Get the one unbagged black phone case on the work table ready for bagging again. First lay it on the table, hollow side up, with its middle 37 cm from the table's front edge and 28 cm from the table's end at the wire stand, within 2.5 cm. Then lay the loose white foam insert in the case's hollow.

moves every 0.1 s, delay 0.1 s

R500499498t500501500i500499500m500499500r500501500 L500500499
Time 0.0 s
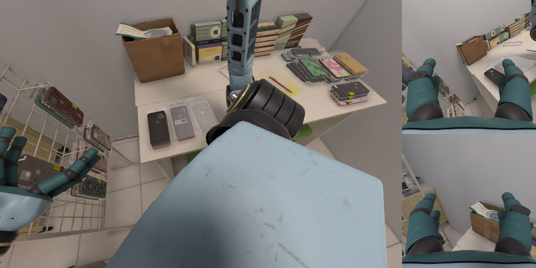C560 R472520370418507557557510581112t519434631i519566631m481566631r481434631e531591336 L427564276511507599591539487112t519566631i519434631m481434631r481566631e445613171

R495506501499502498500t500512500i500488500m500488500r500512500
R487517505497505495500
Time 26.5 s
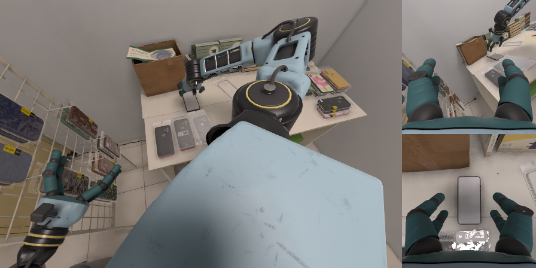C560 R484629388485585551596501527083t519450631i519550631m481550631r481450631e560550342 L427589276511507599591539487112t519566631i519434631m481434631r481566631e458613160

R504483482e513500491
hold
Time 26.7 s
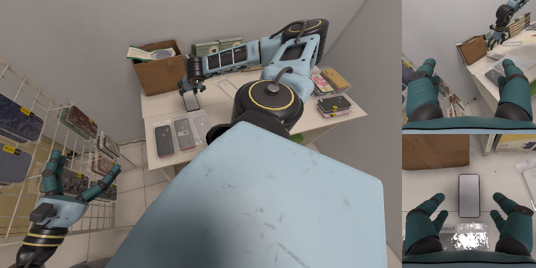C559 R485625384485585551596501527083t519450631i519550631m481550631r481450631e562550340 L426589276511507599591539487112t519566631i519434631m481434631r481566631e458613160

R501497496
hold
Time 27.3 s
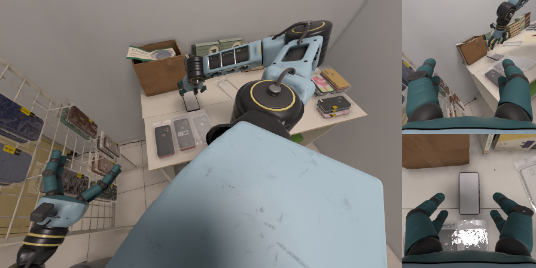C560 R485625384485585551596501527083t519450631i519550631m481550631r481450631e563550339 L426589276511507599591539487112t519566631i519434631m481434631r481566631e458613160

hold
hold
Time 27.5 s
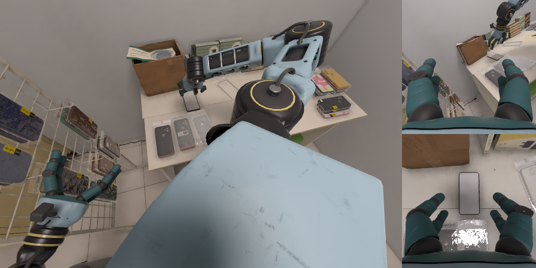C560 R485625384485585551596501527083t519450631i519550631m481550631r481450631e563550339 L426589276511507599591539487112t519566631i519434631m481434631r481566631e458613160

hold
hold
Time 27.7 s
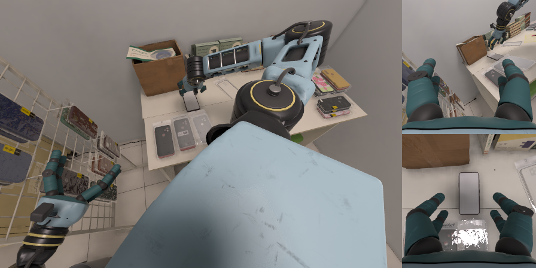C560 R485625384485585551596501527083t519450631i519550631m481550631r481450631e563550339 L426589276511507599591539487112t519566631i519434631m481434631r481566631e458613160

done
